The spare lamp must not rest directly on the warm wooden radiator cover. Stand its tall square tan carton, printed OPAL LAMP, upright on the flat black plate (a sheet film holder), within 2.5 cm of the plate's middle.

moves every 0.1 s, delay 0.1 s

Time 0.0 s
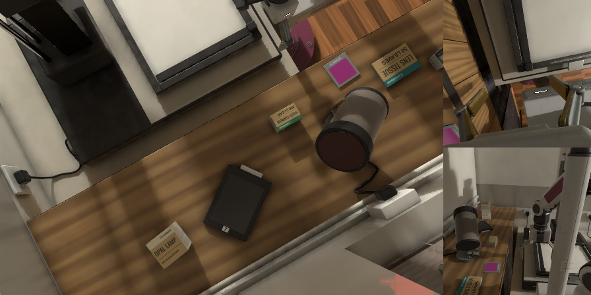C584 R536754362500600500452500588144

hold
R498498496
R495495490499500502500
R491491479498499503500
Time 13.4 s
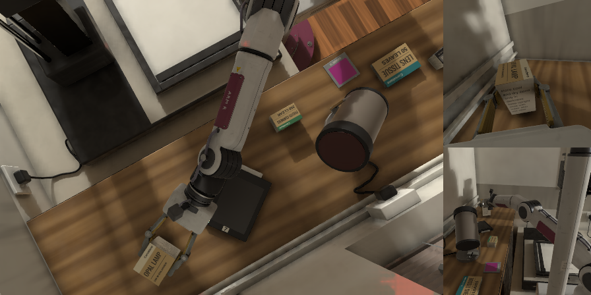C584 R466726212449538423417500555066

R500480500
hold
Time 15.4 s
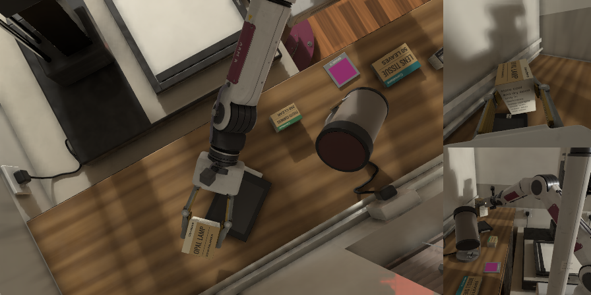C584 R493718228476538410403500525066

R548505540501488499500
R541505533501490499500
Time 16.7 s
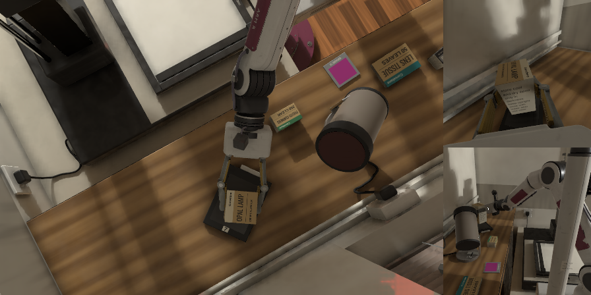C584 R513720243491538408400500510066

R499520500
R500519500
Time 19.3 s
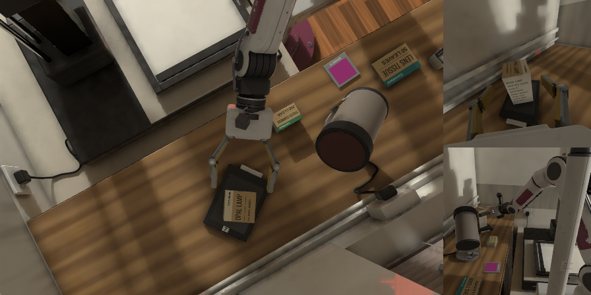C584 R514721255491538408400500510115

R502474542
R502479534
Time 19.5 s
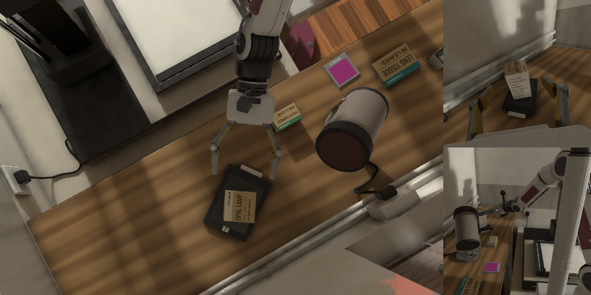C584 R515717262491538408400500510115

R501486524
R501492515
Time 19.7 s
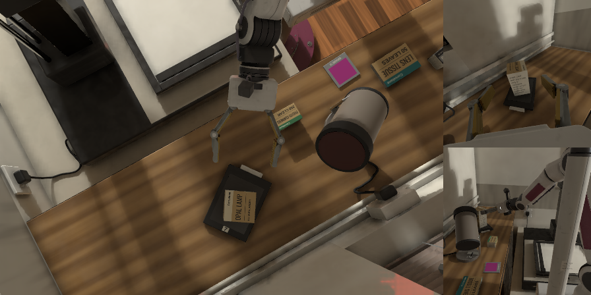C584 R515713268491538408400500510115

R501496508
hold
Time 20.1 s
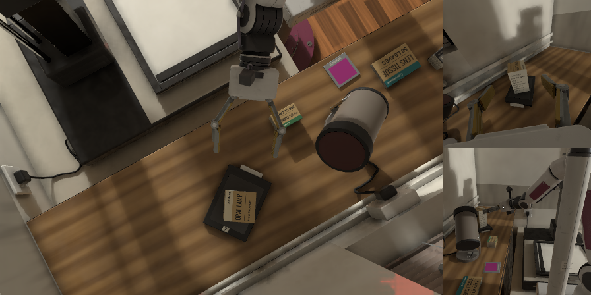C584 R516711272491538408400500510115

hold
hold
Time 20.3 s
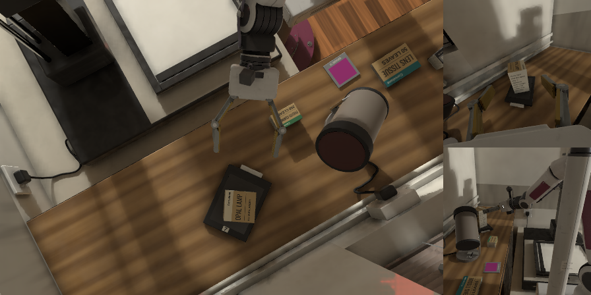C584 R516711272491538408400500510115

hold
hold
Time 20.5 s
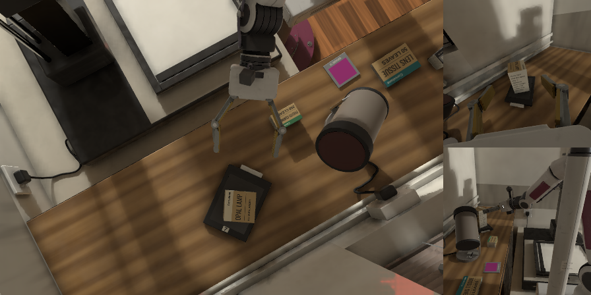C584 R516711272491538408400500510115

hold
hold
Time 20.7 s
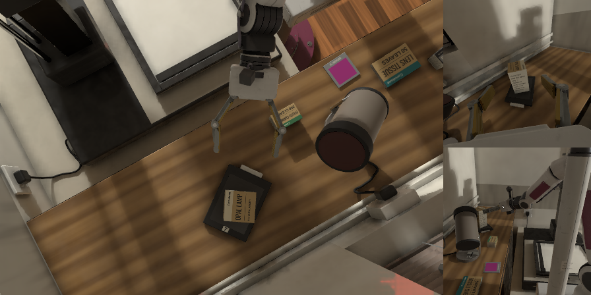C584 R516711272491538408400500510115

hold
hold
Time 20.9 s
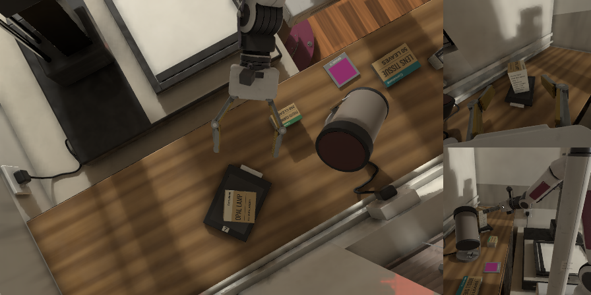C584 R516711272491538408400500510115

done
